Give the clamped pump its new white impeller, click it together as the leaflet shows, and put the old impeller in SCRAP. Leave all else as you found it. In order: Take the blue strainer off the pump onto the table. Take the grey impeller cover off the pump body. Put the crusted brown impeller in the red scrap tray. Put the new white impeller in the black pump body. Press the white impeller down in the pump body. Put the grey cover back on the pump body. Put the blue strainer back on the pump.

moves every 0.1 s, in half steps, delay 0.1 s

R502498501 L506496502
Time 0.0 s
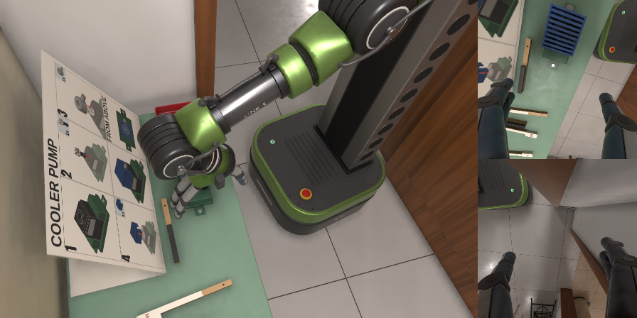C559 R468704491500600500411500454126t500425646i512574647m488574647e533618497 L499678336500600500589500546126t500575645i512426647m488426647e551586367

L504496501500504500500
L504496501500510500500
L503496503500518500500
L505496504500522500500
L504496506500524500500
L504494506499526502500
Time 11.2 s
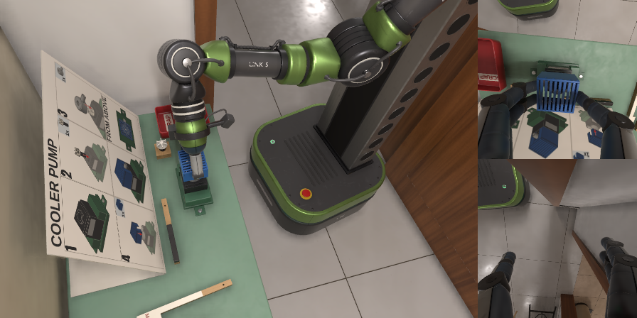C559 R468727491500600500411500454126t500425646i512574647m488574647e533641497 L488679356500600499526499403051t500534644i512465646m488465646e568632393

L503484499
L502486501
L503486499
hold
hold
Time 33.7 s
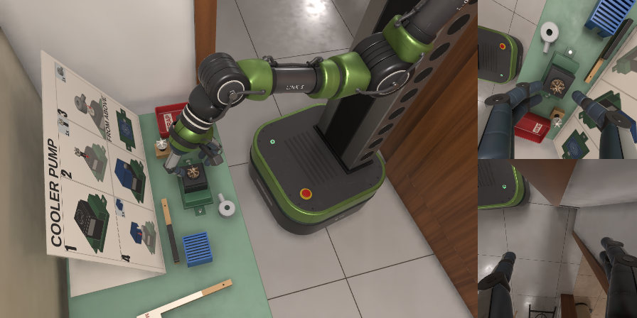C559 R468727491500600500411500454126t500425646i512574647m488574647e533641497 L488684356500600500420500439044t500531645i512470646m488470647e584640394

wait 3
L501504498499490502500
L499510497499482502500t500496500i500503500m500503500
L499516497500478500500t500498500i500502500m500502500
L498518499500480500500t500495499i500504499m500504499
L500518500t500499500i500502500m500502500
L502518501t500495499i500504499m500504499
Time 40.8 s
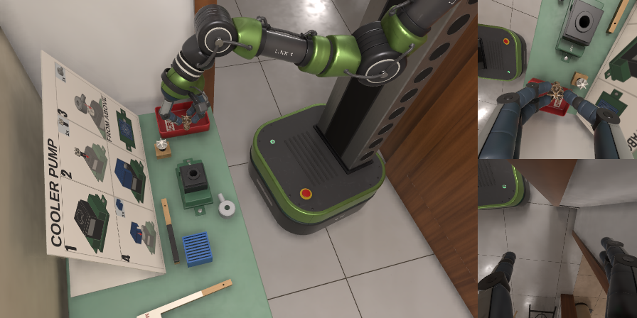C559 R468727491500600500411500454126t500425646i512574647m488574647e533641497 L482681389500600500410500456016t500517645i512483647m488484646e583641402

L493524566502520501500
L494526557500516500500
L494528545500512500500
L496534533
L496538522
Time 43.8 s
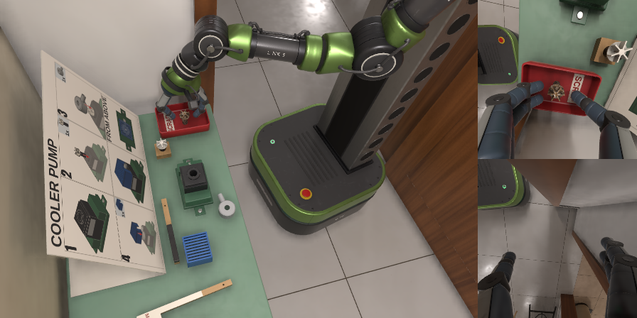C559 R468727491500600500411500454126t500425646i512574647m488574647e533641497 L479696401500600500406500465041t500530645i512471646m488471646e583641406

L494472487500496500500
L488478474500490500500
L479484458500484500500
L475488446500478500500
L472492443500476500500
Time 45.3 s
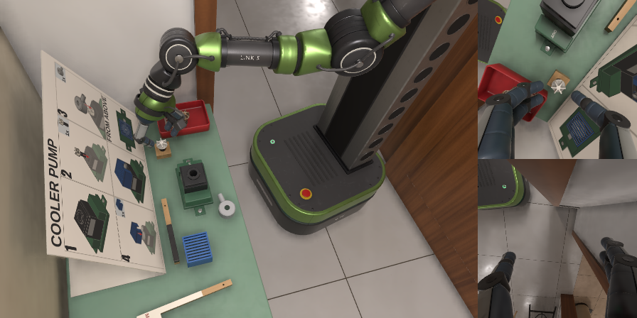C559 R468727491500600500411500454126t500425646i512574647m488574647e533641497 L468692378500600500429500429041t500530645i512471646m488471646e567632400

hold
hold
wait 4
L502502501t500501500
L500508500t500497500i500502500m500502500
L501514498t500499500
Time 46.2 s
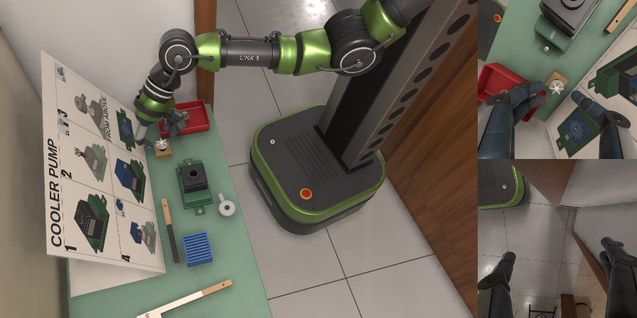C559 R468727491500600500411500454126t500425646i512574647m488574647e533641497 L468692378500600500429500429042t500530645i512471646m488471646e566632400

L501516498t500496500i500503500m500503500
L501518498t500499500i500501500m500501500
L500518500t500496500i500503500m500503500
L502518501t500501500i500500501m500499500
L502514501t500496499i500504499m500504499
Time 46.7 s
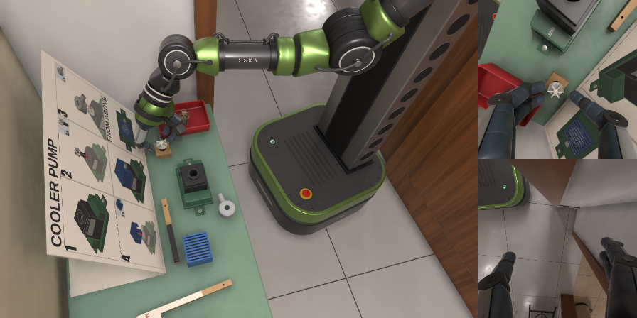C559 R468727491500600500411500454126t500425646i512574647m488574647e533641497 L467697378500600500429500429035t500526645i512474646m488474646e566632400

Lt500501500i500499500m500500501
Lt500501501
Li500498501m500499501
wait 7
Lt500492500i500509500m500508500
Lt500487500i500513500m500513500
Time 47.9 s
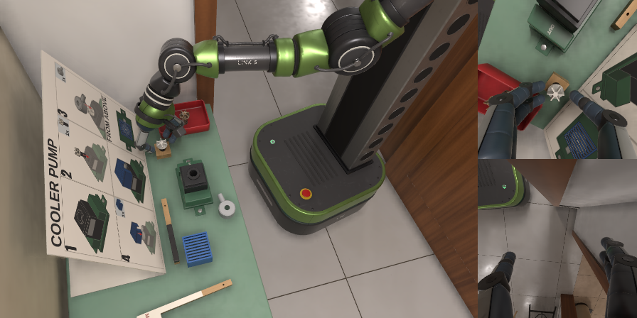C559 R468727491500600500411500454126t500425646i512574647m488574647e533641497 L467698378500600500429500429034t500526646i512475647m488475647e565632400

Lt500487500i500513500m500513500
Lt500496499i500504499m500504499
Lt500493496i500507497m500505497
Lt500488494i500510495m500509496
Lt500487494i500511495m500509496
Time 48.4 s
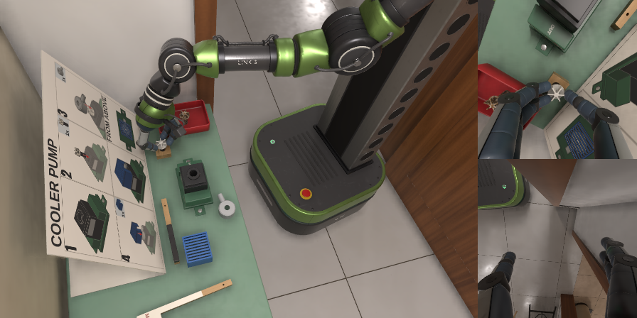C559 R468727491500600500411500454126t500425646i512574647m488574647e533641497 L467698378500600500429500429017t500518645i512482647m488484647e565632400

Lt500487495i500512496m500510497
Lm500510496
Li500512496
hold
hold
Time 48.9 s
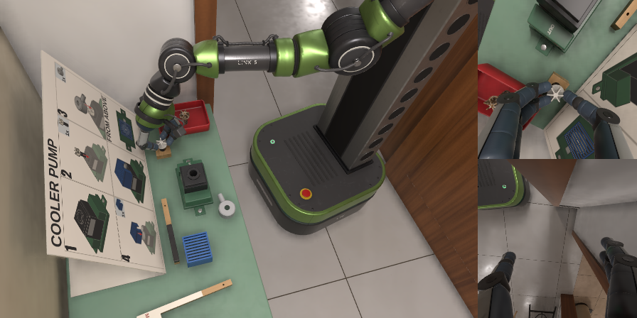C559 R468727491500600500411500454126t500425646i512574647m488574647e533641497 L467698378500600500429500429016t500517644i512483647m488484646e565632400

L503488499t500490496i500511496m500508497
L504480500t500491497i500509497m500507498
L503474499
L504474500
L503474499
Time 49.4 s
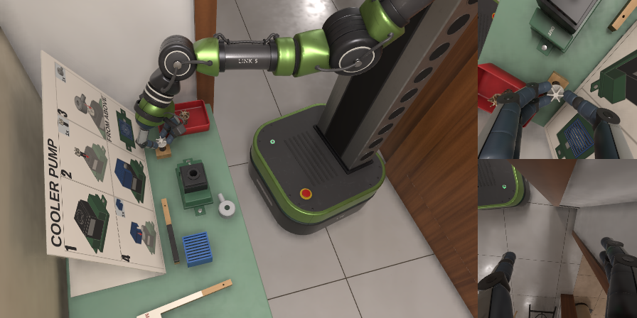C559 R468727491500600500411500454126t500425646i512574647m488574647e533641497 L467695378499600500429500429016t500517645i512482647m488484646e566632400

L503476499
L503482499
hold
hold
hold
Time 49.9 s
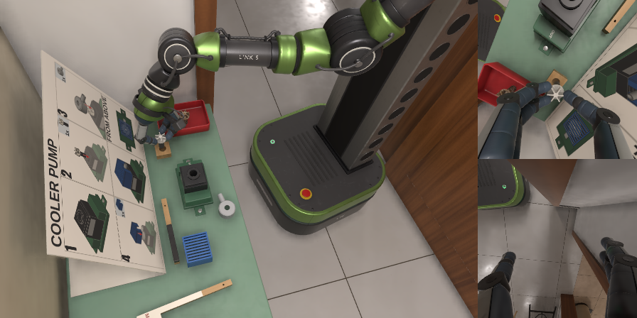C559 R468727491500600500411500454126t500425646i512574647m488574647e533641497 L467691378500600500429500429016t500517645i512483647m488484646e566632400

L505484498
L508468495
L512456492
L516456487
L520460480
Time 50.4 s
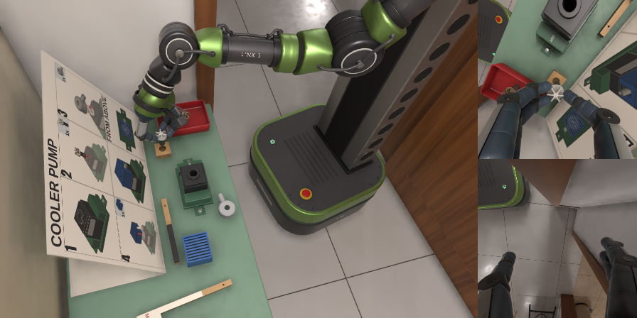C559 R468727491500600500411500454126t500425646i512574647m488574647e533641497 L469686377499600500429499429016t500517645i512483647m488484646e568633399

L525466473
L535472464
L543474458
L550478452
L550482450
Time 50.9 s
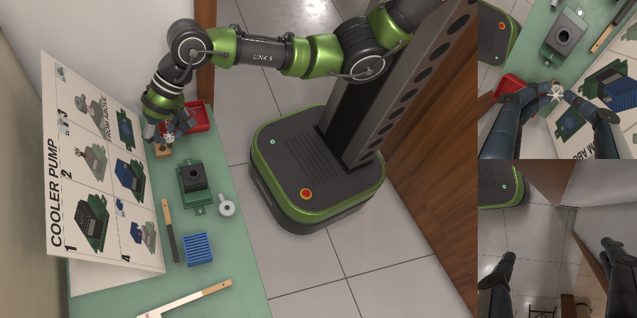C559 R468727491500600500411500454126t500425646i512574647m488574647e533641497 L477679369499600500429499429016t500517645i512483647m488484646e573636397

L550490452
L544496455
L539504457
L535510462
L531514462
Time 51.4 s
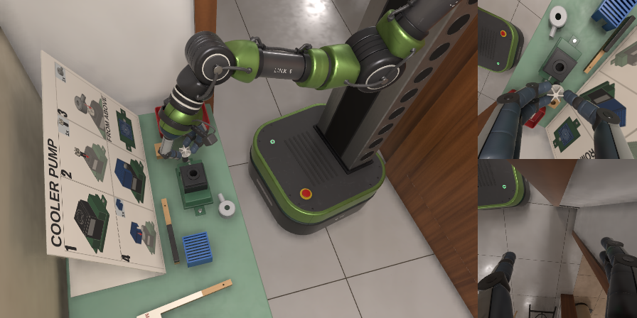C559 R468727491500600500411500454126t500425646i512574647m488574647e533641497 L485679360500600500429500429016t500517645i512483647m488484646e580639395

L526512469
L518508479
L510504491
L503500497
hold
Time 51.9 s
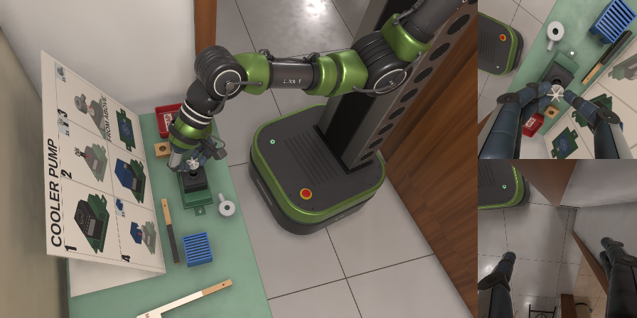C559 R468727491500600500411500454126t500425646i512574647m488574647e533641497 L488681356500600500429500429016t500517645i512483647m488484646e582640394

hold
Lt500492497i500510496
hold
hold
hold
hold
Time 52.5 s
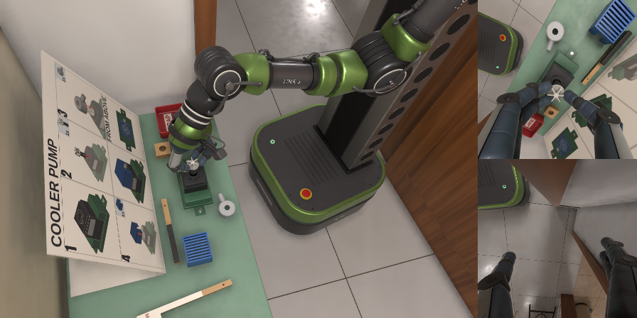C559 R468727491500600500411500454126t500425646i512574647m488574647e533641497 L488681356500600500429500429016t500517645i512483646m488484646e582640394

L503502499
L503504499t500490497m500508497
L503508499i500510496
L503508499
L503510499
L502512501t500489496
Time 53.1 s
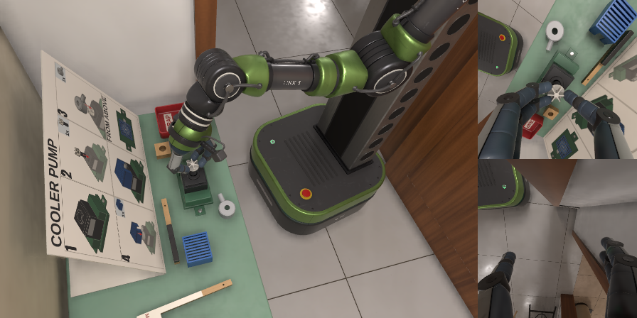C559 R468727491500600500411500454126t500425646i512574647m488574647e533641497 L488683355500600500429500429016t500518645i512483646m488485646e582640394

L502512501
L502512501
L503512499
L503512499
L503512499
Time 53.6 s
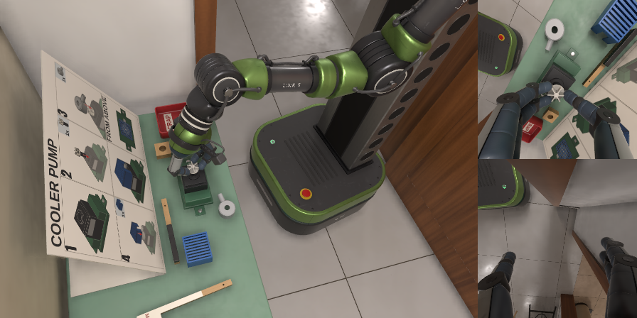C559 R468727491500600500411500454126t500425646i512574647m488574647e533641497 L488686355500600500429500429016t500517645i512483646m488485646e583640394

L502510501
L502510501
L502510501
L502510501
hold
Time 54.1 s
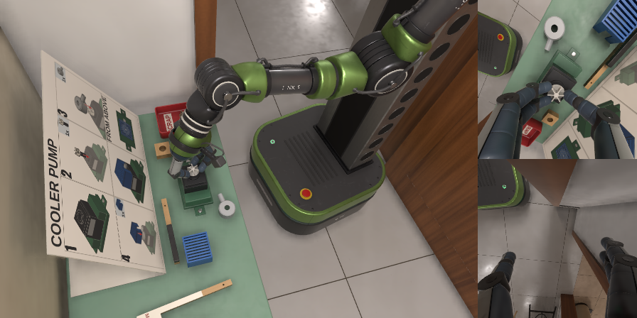C559 R468727491500600500411500454126t500425646i512574647m488574647e533641497 L488688355500600500429500429016t500517645i512483646m488485646e583640394

L504504501
hold
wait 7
L503500499
hold
L503504499
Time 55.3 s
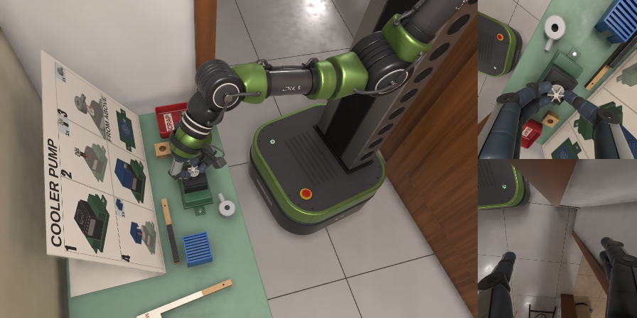C559 R468727491500600500411500454126t500425646i512574647m488574647e533641497 L488689356500600500429500429016t500517645i512483646m488485646e583640394

hold
L503506499
L500504500
L500506500
Lt500488496i500512496m500509497
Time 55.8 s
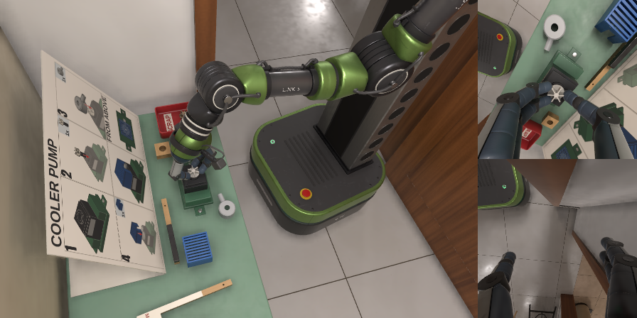C559 R469727491500600500411500454126t500425646i512574647m488574647e533641497 L488690356500600500429500429016t500517645i512483646m488484646e583640394

L501504498t500487495m500511496
hold
L503502499i500513495
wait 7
L503498499
L503496499
hold
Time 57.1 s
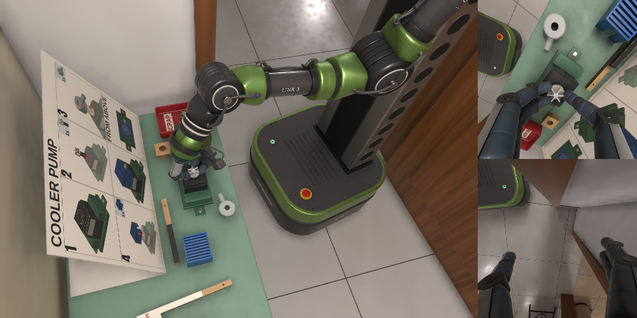C559 R468727491500600500411500454126t500425646i512574647m488574647e533641497 L488690356500600500429500429016t500517644i512483646m488484646e583640394

hold
Lt500490497i500511496m500509497
Lt500493498i500509497m500507498
Lt500495499i500507498m500505498
L503496499t500496499i500506498m500504499
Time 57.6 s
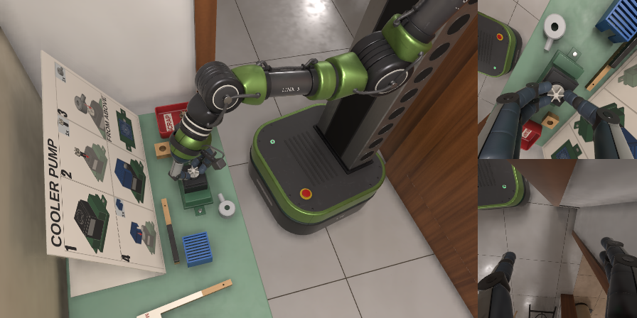C559 R468727491500600500411500454126t500425646i512574647m488574647e533641497 L488690356500600500429500429017t500518645i512483646m488484646e583640394

Lt500497499i500505498m500503499
L503494499i500504499m500502500
L503494499t500498499
Lt500498500i500503500m500501500
L503496499i500503499
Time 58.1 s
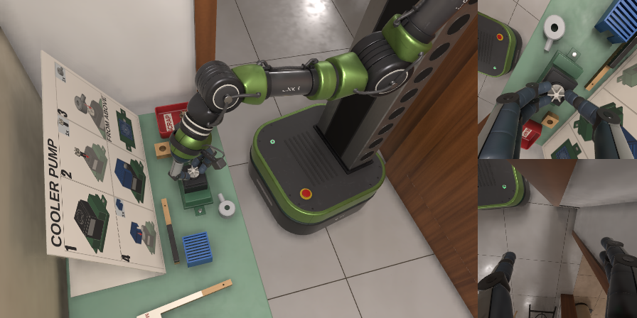C559 R468727491500600500411500454126t500425646i512574647m488574647e533641497 L488689355500600500429500429018t500519645i512482647m488484647e583640394

hold
hold
Li500502499
Lt500498499
hold
Lm500500499
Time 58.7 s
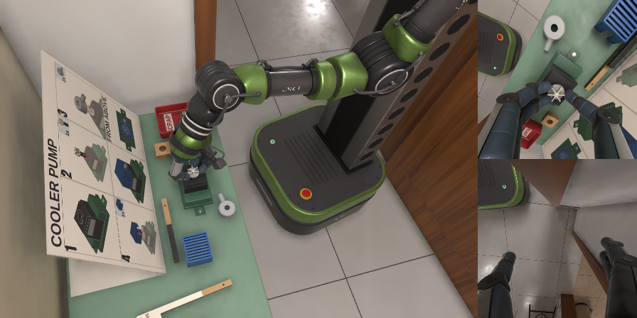C559 R468727491500600500411500454126t500425646i512574647m488574647e533641497 L488689355500600500429500429018t500519646i512482647m488484647e583640394

hold
hold
Lm500501500
Lt500497499i500503499m500502500
Lt500494498i500506498m500504499
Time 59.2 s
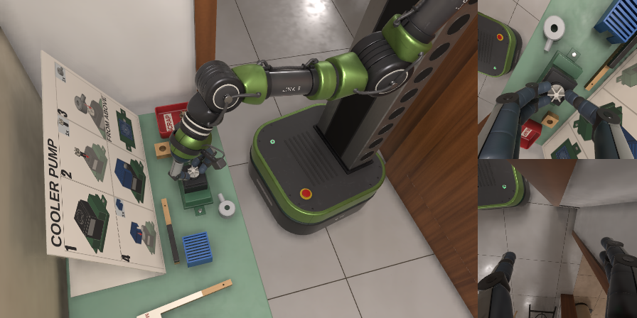C559 R468727491500600500411500454126t500425646i512574647m488574647e533641497 L488689355500600500429500429019t500519645i512482647m488483646e583640394

Lt500490497i500508498m500507498
Lt500490496i500509497
Lm500507498
Lt500491497i500509497
hold
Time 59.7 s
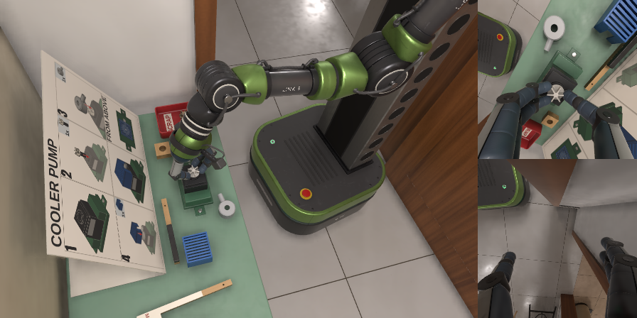C559 R468727491500600500411500454126t500425646i512574647m488574647e533641497 L488689355500600500429500429016t500517645i512483647m488484646e583640394

hold
L503494499
L503488499
L503482499
L503478499
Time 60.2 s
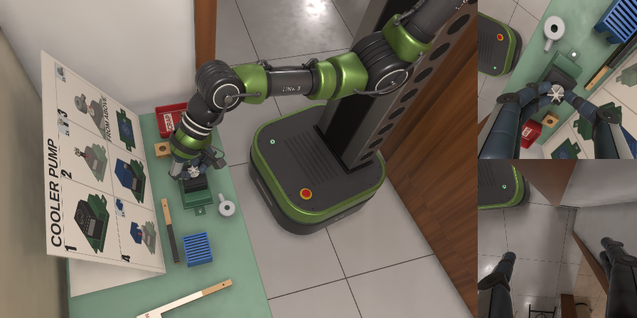C559 R468727491500600500411500454126t500425646i512574647m488574647e533641497 L488688355500600500429500429016t500517645i512483647m488484646e583640394

L503476499
L502476501
L502478501
L502480501
hold
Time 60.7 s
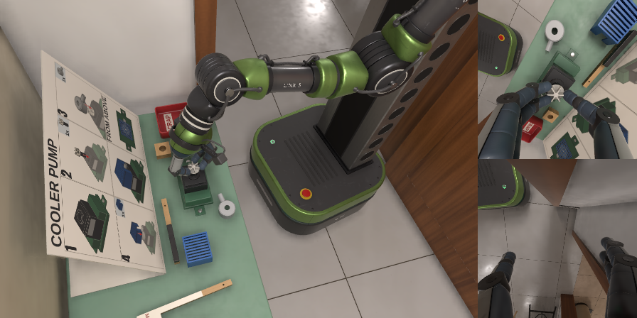C559 R468727491500600500411500454126t500425646i512574647m488574647e533641497 L488684355500600500429500429016t500517645i512483647m488484646e583640394

hold
hold
hold
L502502501
L502504501
L502508501
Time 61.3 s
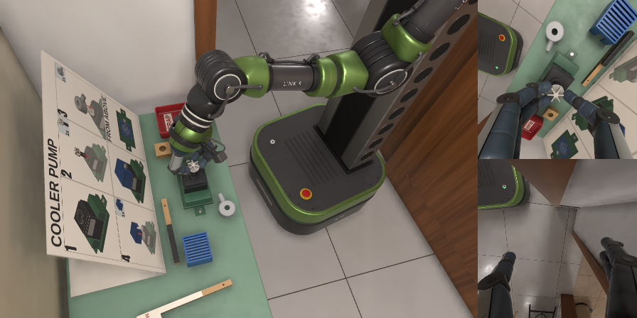C559 R468727491500600500411500454126t500425646i512574647m488574647e533641497 L488683355500600500429500429016t500517645i512483647m488484646e582640394

L502510501
L502512501
L502512501
L502512501
L502512501
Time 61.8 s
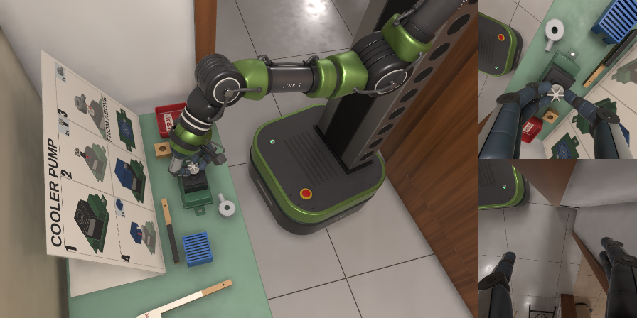C559 R468727491500600500411500454126t500425646i512574647m488574647e533641497 L488686355500600500429500429016t500517645i512483647m488484646e583640394

L502512501
L502512501
L502512501
L503512499
L503510499
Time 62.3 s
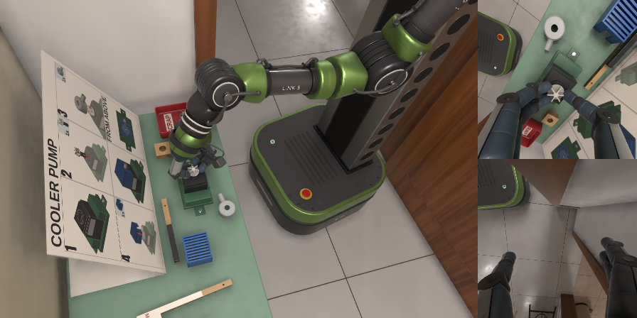C559 R468727491500600500411500454126t500425646i512574647m488574647e533641497 L488689355500600500429500429016t500517645i512483647m488484646e583640394

L503508499
L503506499
hold
Lt500492497
Lt500490497i500510497m500508498
L503500499t500489496i500511496m500509497
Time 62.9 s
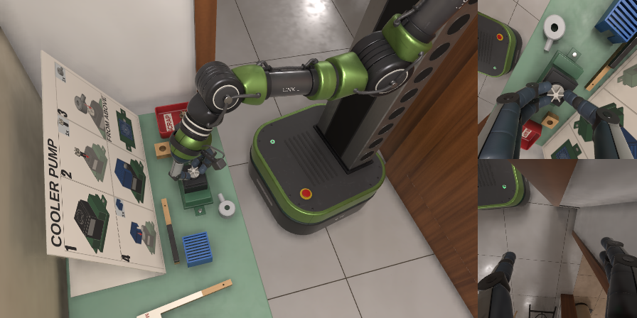C559 R468727491500600500411500454126t500425646i512574647m488574647e533641497 L488690355500600500429500429016t500517645i512483647m488484646e583640394

Lt500491497i500509497m500507498
Lt500497499i500503499m500502499
Lt500501500i500499500m500499500
Lt500503500i500498500m500498500
Lt500504500i500497500m500497500
Lt500504500i500496500m500496500
Lt500505500i500495500m500494500
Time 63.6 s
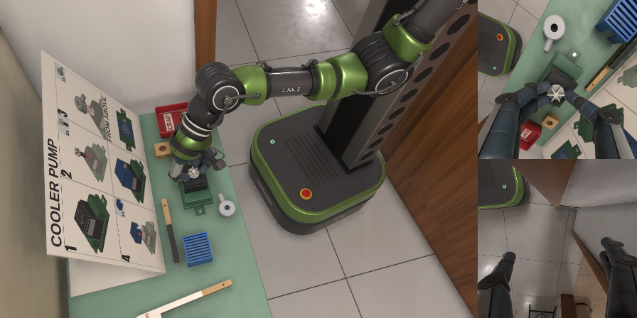C559 R468727491500600500411500454126t500425646i512574647m488574647e533641497 L488690355500600500429500429024t500521645i512479647m488481646e583640394

hold
Li500498500
hold
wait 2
L502496501
L502492501i500501500
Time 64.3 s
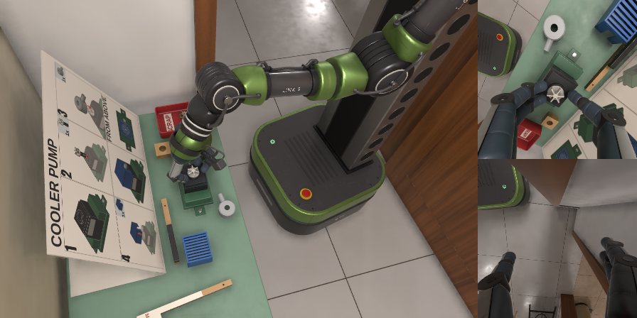C559 R468727491500600500411500454126t500425646i512574647m488574647e533641497 L488690355500600500429500429031t500525645i512476647m488476646e583640394

L502486501m500501500
L502484501m500499500
L502482501t500496499i500504499m500503499
L502480501t500498500i500504500m500503500
L500480500t500496500i500504500m500504500
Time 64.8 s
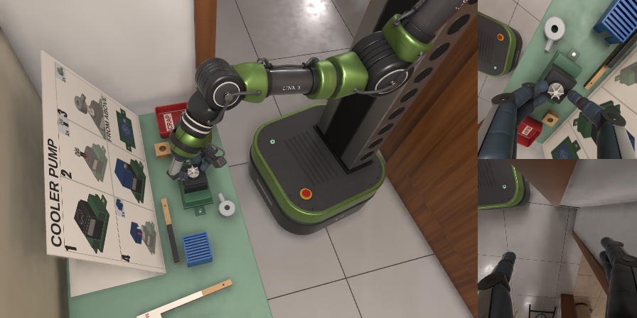C559 R468727491500600500411500454126t500425646i512574647m488574647e533641497 L488687355500600500429500429027t500523645i512479646m488478646e583640394

L502482501t500497501i500504500m500504501
L502488501t500497500i500505500m500504500
L503494499t500496500i500505500m500505500
Lt500496500i500505500m500505500
Lt500496500i500505500m500505500
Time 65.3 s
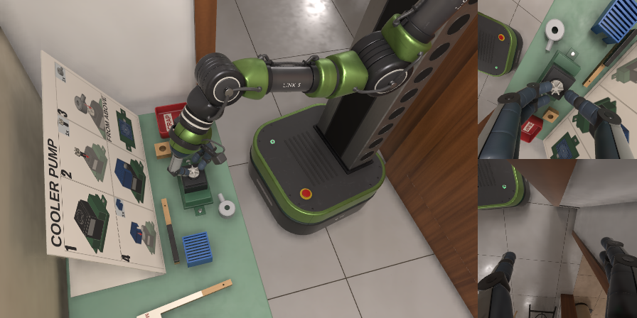C559 R468727491500600500411500454126t500425646i512574647m488574647e533641497 L488685355500600500429500429016t500518645i512485647m488483646e583640394

Lt500496500i500505500m500505500
Lt500496500i500505500m500505500
Lt500496500i500505500m500505500
Lt500496500i500505500m500505500
Lt500496500i500505500m500505500
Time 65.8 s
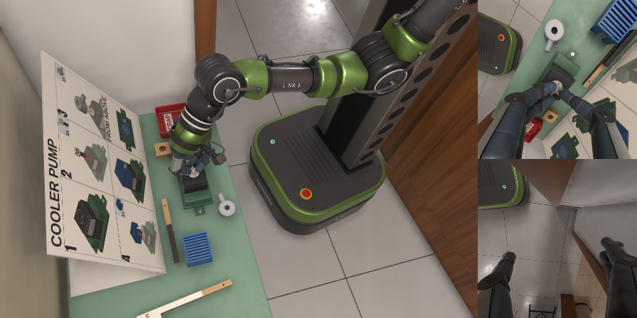C559 R468727491500600500411500454126t500425646i512574647m488574647e533641497 L488685355500600500429500429003t500512645i512492647m488490647e583640394

Lt500496500i500504500m500505500
L502500501t500496500m500504500
L502502501t500496500m500503500
L502504501t500496498i500504498m500504498
L503504499t500488494i500511495m500511495
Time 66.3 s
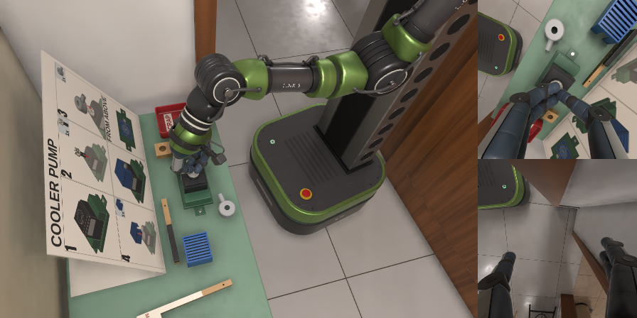C559 R468727491500600500411500454126t500425646i512574647m488574647e533641497 L488686355500600500429500429000t500506645i512496646m488496646e583640394

L503504499t500479487i500518490m500518490
L502504501t500475484i500521488m500521488
L502506501
L502506501
L503506499t500480487
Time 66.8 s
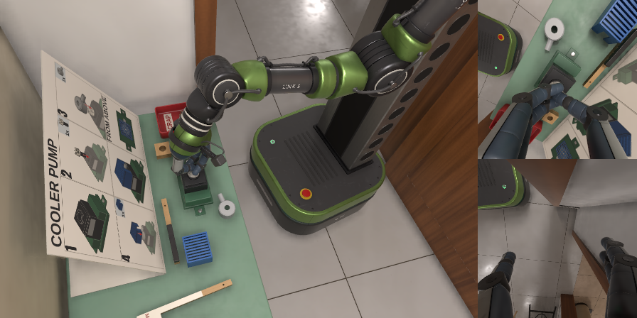C559 R468727491500600500411500454126t500425646i512574647m488574647e533641497 L488687355500600500429500429000t500501641i512501644m488500644e583640394

L503506499
L502504501
L502504501
L502506501
hold
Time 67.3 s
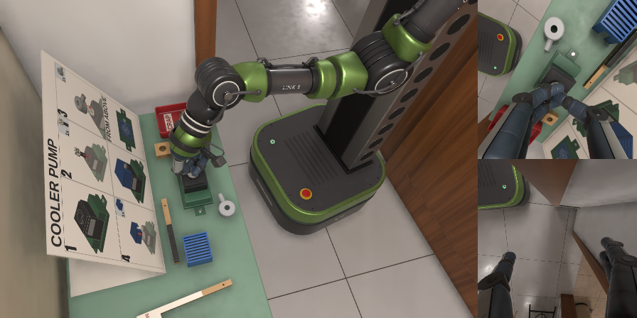C559 R469727491500600500411500454126t500425646i512574647m488574647e533641497 L488687355499600500429499429000t500501642i512501644m488501644e583640394

L502506501
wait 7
L502508501
hold
L502510501
L504512500
hold
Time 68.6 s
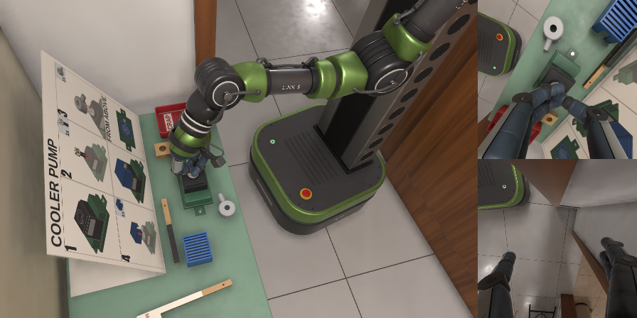C559 R469727491500600500411500454126t500425646i512574647m488574647e533641497 L487688355499600499429499429000t500501641i512502643m488501643e582640394

L506514500
hold
hold
Lm500516491
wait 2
L506510502
L506506502t500481488
L504504501
